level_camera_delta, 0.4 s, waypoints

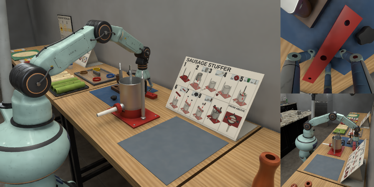R 4 548 1310, 0 100 0, 70 0 72, 42, tips 0 -35 146, 21 15 145, -21 15 144. Base. Camera 566, -1 40 92, 100 3 0

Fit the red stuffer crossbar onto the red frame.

R500482500500501501484t500524491i489483492m511484493 B500500500
